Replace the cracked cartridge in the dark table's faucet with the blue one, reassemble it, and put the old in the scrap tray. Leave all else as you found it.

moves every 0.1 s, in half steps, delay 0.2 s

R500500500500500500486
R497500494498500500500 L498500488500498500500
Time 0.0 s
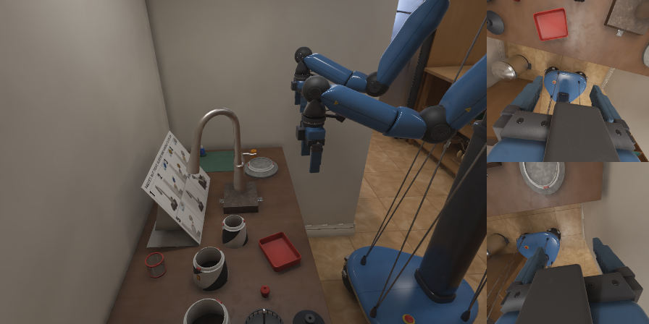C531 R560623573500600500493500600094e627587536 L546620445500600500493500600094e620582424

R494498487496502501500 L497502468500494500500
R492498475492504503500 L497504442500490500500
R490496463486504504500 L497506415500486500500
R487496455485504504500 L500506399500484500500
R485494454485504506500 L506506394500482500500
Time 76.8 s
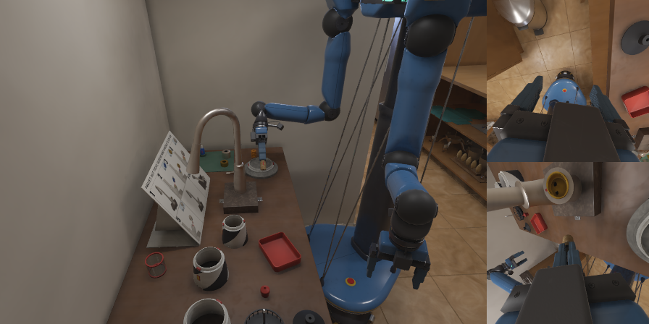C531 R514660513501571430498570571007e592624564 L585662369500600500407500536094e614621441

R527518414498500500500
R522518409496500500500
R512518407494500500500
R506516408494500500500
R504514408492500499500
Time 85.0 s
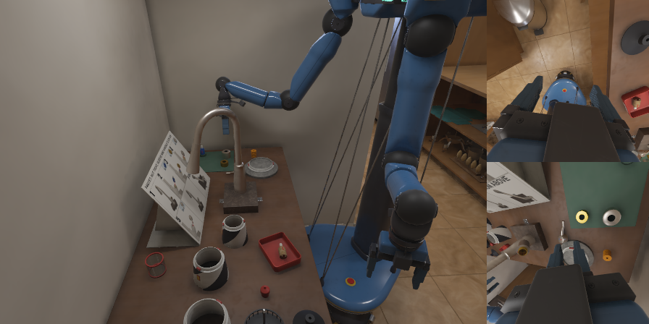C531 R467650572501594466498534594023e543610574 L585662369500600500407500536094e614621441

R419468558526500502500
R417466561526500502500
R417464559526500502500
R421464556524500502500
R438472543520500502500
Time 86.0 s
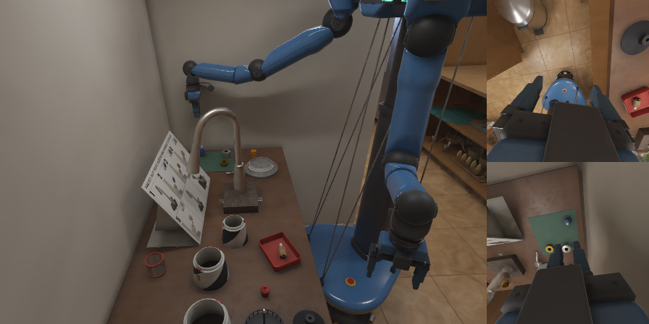C531 R435637595500600500497500600023e513579579 L585662369500600500407500536094e614621441

hold
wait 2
R500500500
R500502500
hold
hold
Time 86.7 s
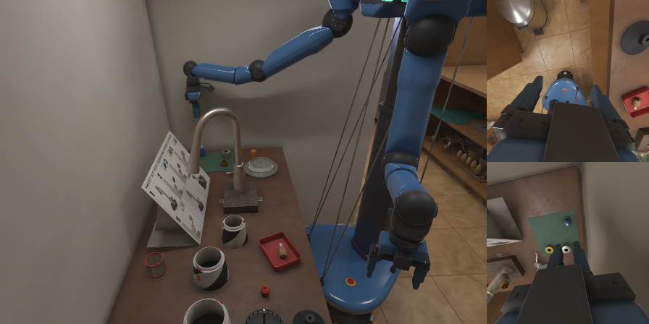C531 R434637595500600500497500600023e513580579 L585662369500600500407500536094e614621441

hold
R500502500 L500502500
R500512500e500510500 L500512500e500512500
R500524500e500526500 L500526500e500528500
R500536500e500538500 L500538500e500538500
R500546500e500540500 L500546500e500540502
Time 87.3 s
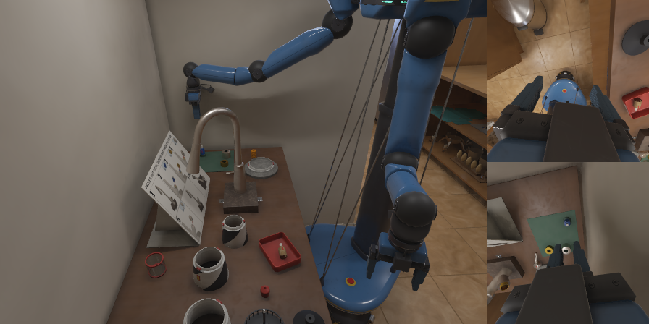C531 R434640595500600500497500600023e513582579 L585665369500600500407500536094e614624441

R500550500e500540500 L500548500e502540502
R500544500e500540500 L502542500e500540502
R500538500e500540500 L502538500e500540500
R502536500e500540500 L500538500e500540500
R502538500e500540500 L500540500e500540500
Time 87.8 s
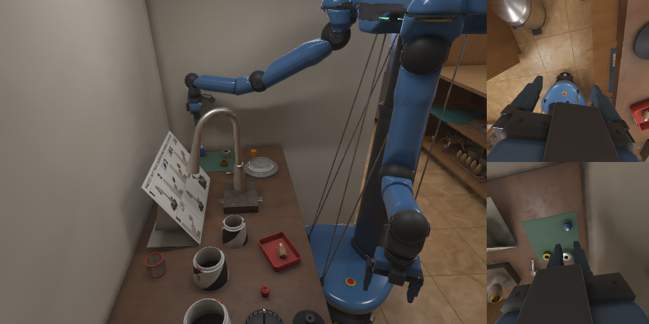C531 R434653595500600500497500600023e513593579 L585677369500600500407500536094e614635441

R500540500e500538500 L500538500e500540500
R500538500e500538500 L500538500e500540500
R500536500e500538500 L500536500e500540500
R500536500e500538500 L500536500e500540500
R500538500e500538500 L500538500e500540500
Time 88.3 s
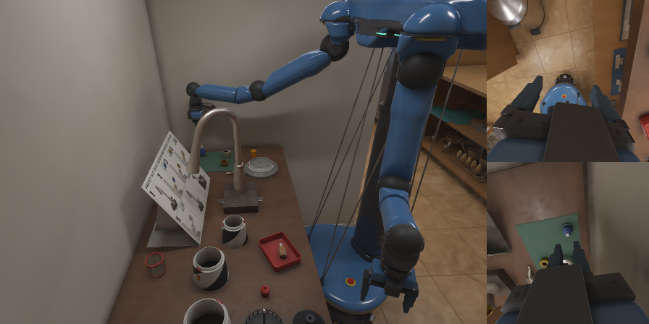C531 R434664595500600500497500600023e513604579 L585688369500600500407500536094e614646442

R500538500e500540500 L500540500e500540500
R500534500e500540500 L500534500e500540500
R500524500e500536500 L500522500e498536498
Re500520500 L500510500e500520498
hold
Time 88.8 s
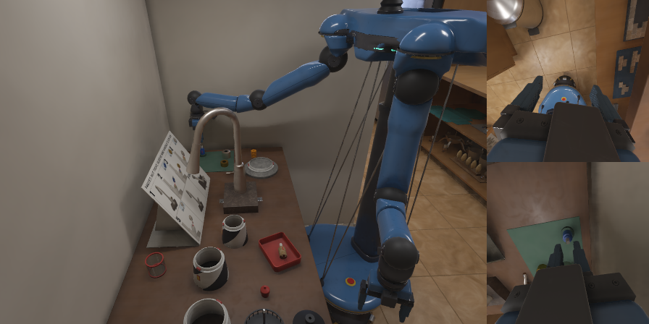C531 R434673595500600500497500600023e513615579 L585698369500600500407500536094e614657441

L502500500
R502502500
hold
R500502500500500500495
R502508500
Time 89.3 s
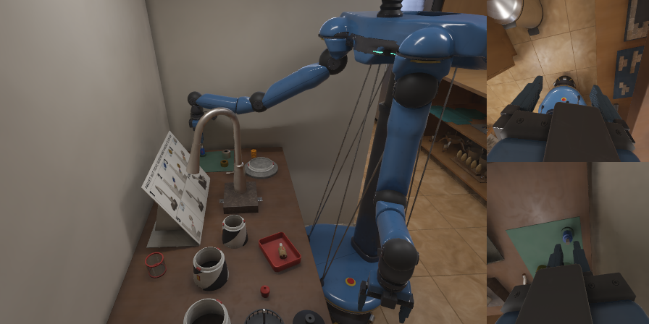C531 R434673595500600500497500600023e513616579 L585698369500600500407500536094e614657441

R504516500
R504524502
R504528502
R502526500
R502524496
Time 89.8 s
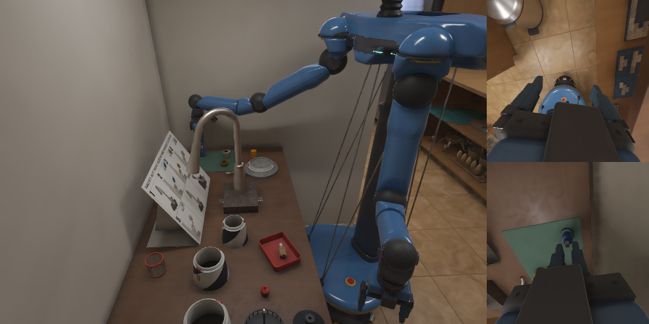C531 R435678596500600500497500600018e513617579 L585698369500600500407500536094e614657441

R500518496
R502514498
R500508500
R500506500
hold
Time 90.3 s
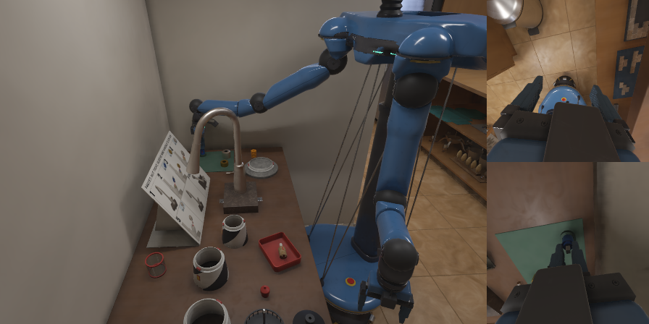C531 R435683595500600500497500600018e513617579 L585698369500600500407500536094e614657441

hold
R500502500500500500482
hold
hold
hold
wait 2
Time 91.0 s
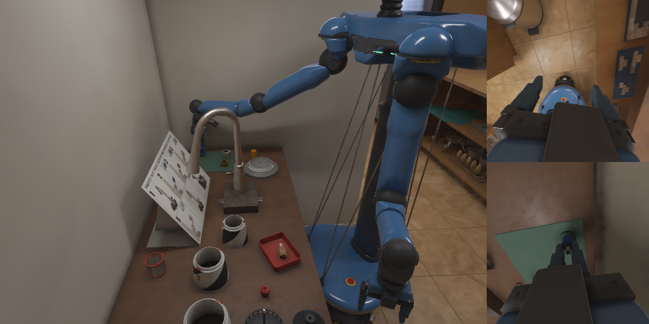C531 R435683595499600501497499600008e513617579 L585698369500600500407500536094e614657441

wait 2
R500500500
R500496500
R500488500
R498482502
R500478500
R502476500
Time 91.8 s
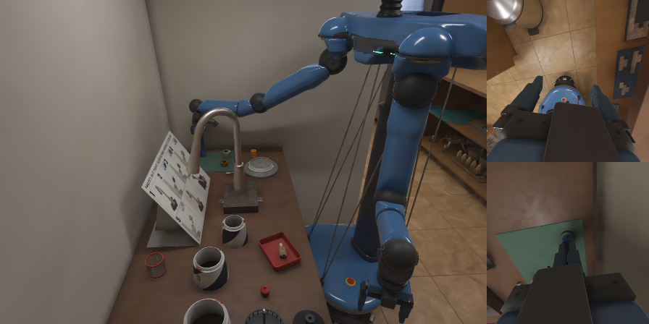C531 R435681595500600500497500600007e513617579 L585698369500600500407500536094e614657441

R502480500
R500486500
R500492500
hold
hold
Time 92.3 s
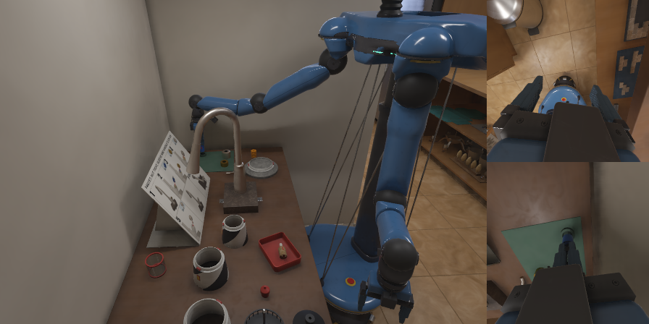C531 R435677595500600500497500600007e514617579 L585698369500600500407500536094e614657441

L500498500
R500492500e498490500 L500492500e500494500
R500480500e498478500 L500480500e500480500
R500468500e500466500 L500468500e500468500
R502458500e500460500 L500458500e500460500
R502446500e500458500 L502448500e500458498
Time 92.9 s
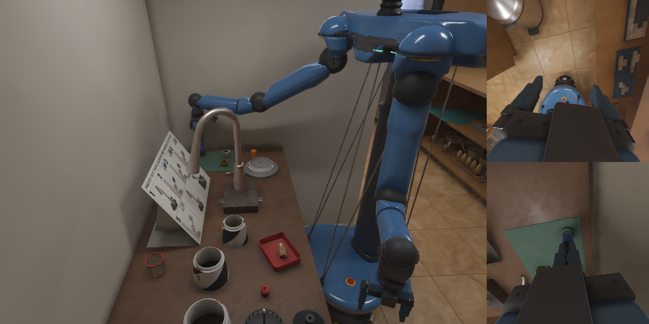C531 R435673595500600500497500600007e513613579 L585695369500600500407500536094e614653441

R500448500e500458500 L502450500e500458498
R500454500e498458500 L500454500e500460498
R500460500e500458500 L500460500e500460500
R500458500e500458500 L500460500e500460500
R500458500e500458500 L500458500e500460500
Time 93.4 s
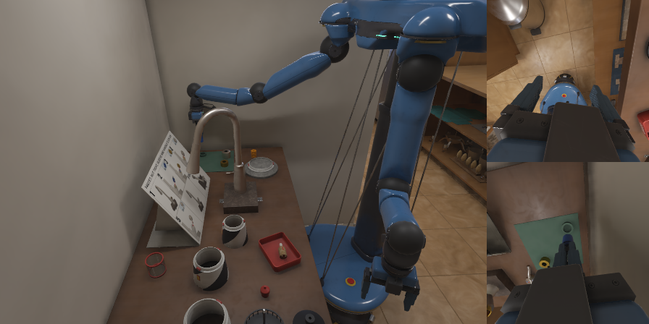C531 R435660595500600500497500600007e513601579 L585682369500600500407500536094e614642441

R500460500e500460500 L500460500e500460500
R502462500e500460500 L500462500e500460500
R502458500e500458500 L500460500e500460500
R500458500e500458500 L500458500e500458500
R500460500e500458500 L502458500e500458500
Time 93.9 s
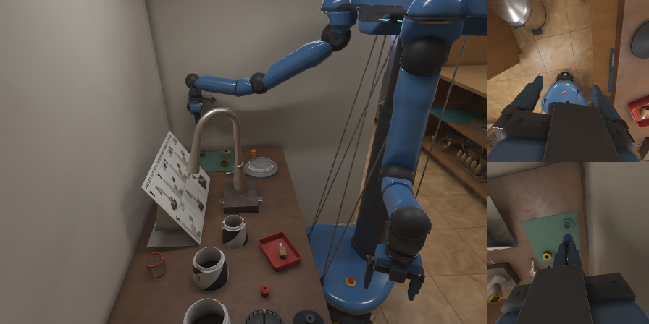C531 R435649595500600500497500600007e514590579 L585671369500600500407500536094e614630441

R500464500e500458500 L502466500e502460502
R500476500e500464500 L500478500e502466504
R500488500e500480500 L500490500e500482502
hold
R500500500
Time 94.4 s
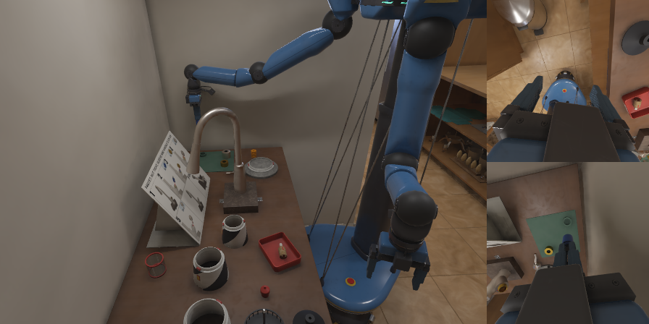C531 R435640595500600500497500600007e513580579 L585662369500600500407500536094e614621441

hold
hold
R511500489496500500500
R520502476490500499500
R534506459484500499500
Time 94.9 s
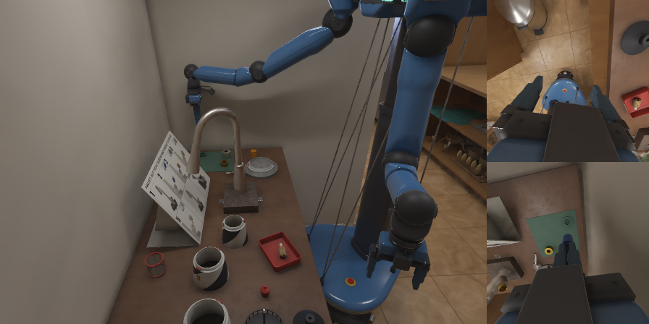C531 R435640595500600500497500600007e514582579 L585662369500600500407500536094e614621441

R543506443480500500500
R548508434478500500500
R550506432476500498500
R548506432476500498500
R548504434476500498500
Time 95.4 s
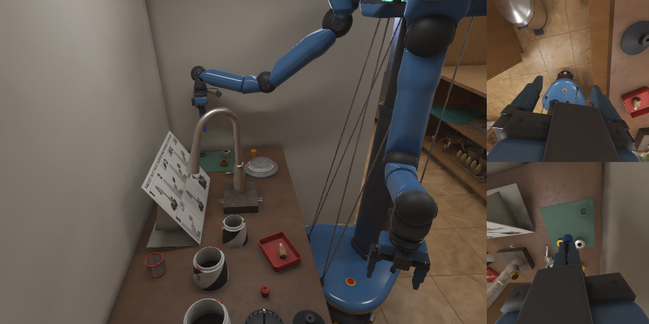C531 R446642581500599483497517599007e525596575 L585662369500600500407500536094e614621441

R549504436476500498500
R551506436476500498500
R554506434476500500500
R552504434476500500500
R552506434476500498500
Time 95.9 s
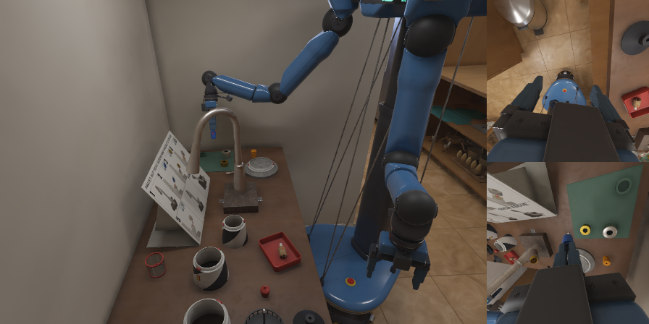C531 R459644563500593462498538593007e538607572 L585662369500600500407500536094e614621441

R550510432476500498500
R550510432476500500500
R550506434476498500500
R549504436476498498500
R549504438478500498500
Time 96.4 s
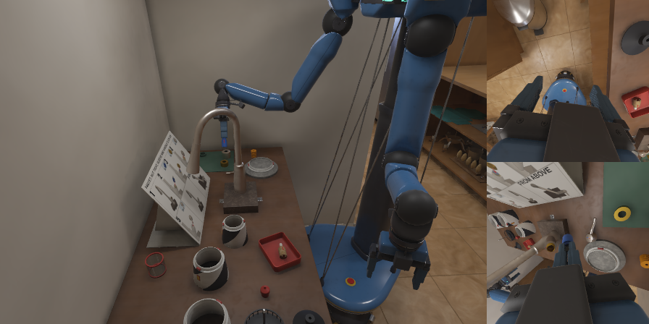C531 R474646544501582443498557582007e552616568 L585662369500600500407500536094e614621441

R543510445482500501500
R534512455486500501500
R522510472492500499500
R515510485
R511508493498500500500
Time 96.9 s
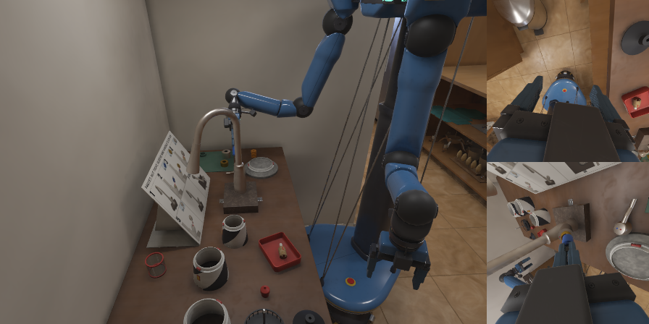C531 R485648529501571430498570571007e563620565 L585662369500600500407500536094e614621441

R508504497
hold
hold
R500500500
hold
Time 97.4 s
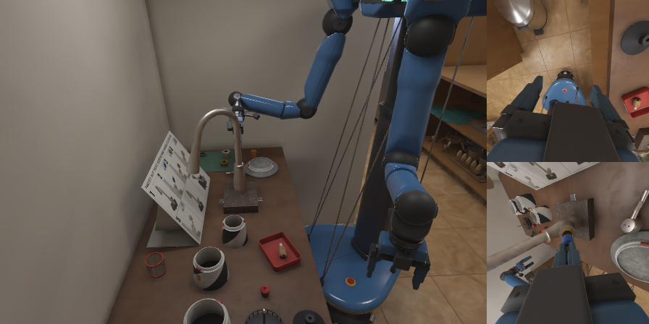C531 R487650528502571429498571571007e565620565 L585662369500600500407500536094e614621441

hold
R500500498
R502504494
R501508492
R501510490
R501508488
R501508490
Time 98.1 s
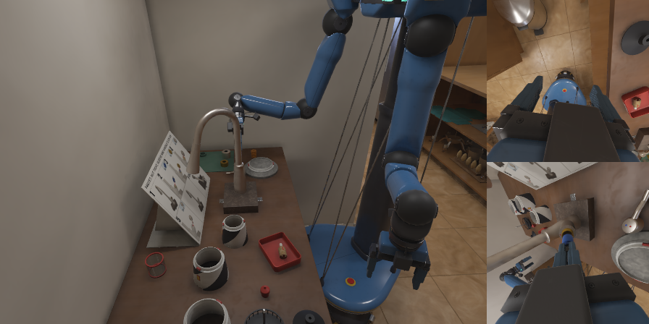C531 R487651526502571429498571571007e565620564 L585662369500600500407500536094e614621441

R499506494
R498504496
R498504498
R498504498
R500504496
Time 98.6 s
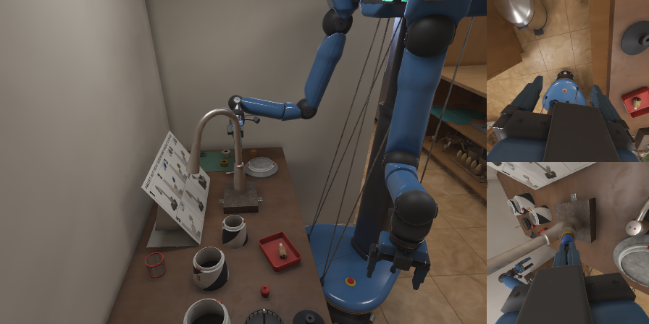C531 R487653524502571429498571571007e565620564 L585662369500600500407500536094e614621441

R500506494
R498506494
R500504494
hold
R500500500
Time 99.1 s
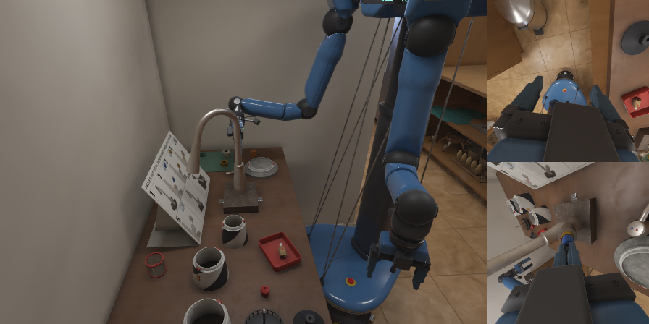C531 R487655523502571429498571571007e566621564 L585662369500600500407500536094e614621441

hold
hold
R498502498
R499504494
R499504492
R501506492
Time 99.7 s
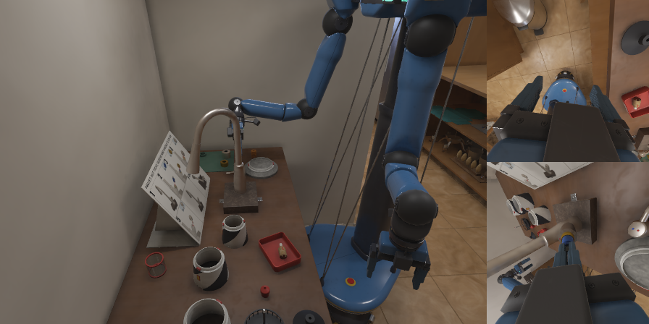C531 R487655522502571429498571571007e566621563 L585662369500600500407500536094e614621441

R501506492
R500506494
R500504496
R500504496
hold
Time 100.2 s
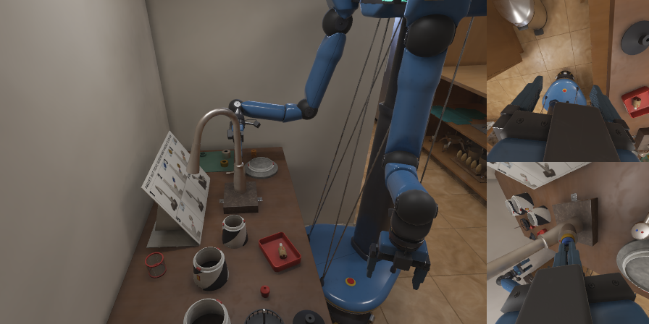C531 R487657520502571429498571571007e566621563 L585662369500600500407500536094e614621441

R500502498
R500502496
R500502496
R500504496
hold
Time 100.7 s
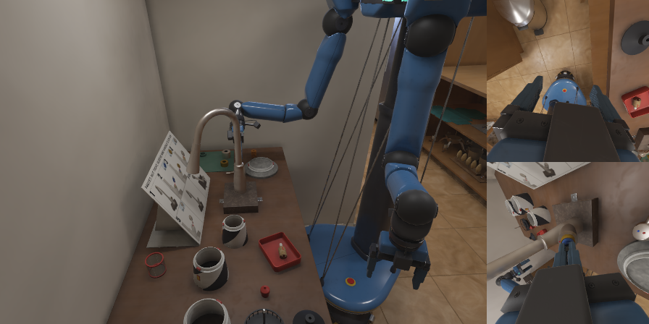C531 R487657520501571429498571571007e566621563 L585662369500600500407500536094e614621441

R500506496
hold
hold
R500506494
hold
R501508492
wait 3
R500508494
R500506496
R500502498
R500500500
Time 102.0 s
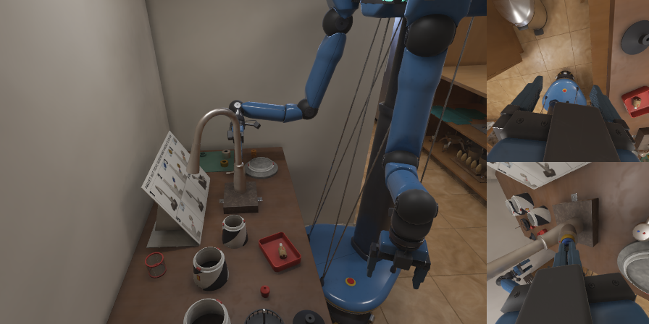C531 R487657520501570429498571570007e566621563 L585662369500600500407500536094e614621441

R500498500
R500498502
hold
hold
hold
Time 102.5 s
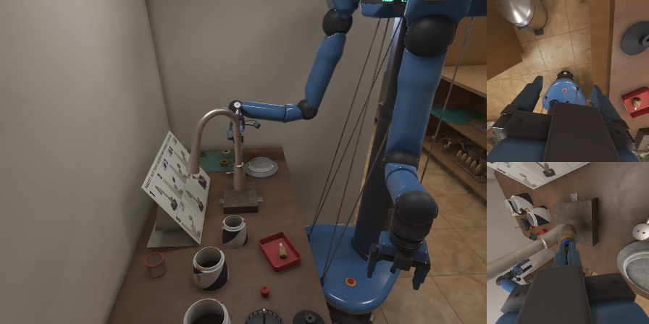C531 R487657520502571429498571571007e566621563 L585662369500600500407500536094e614621441

hold
R500496502
R500494504
R499492508
R499492508
R500494506
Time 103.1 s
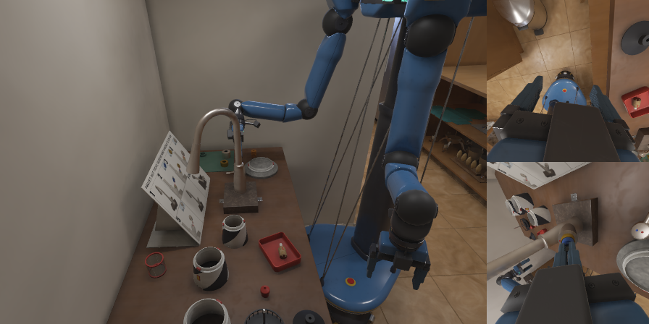C531 R487656521502571429498571571007e566621563 L585662369500600500407500536094e614621441

R500496504
R500500502
R500502498
R500504494
R501506492
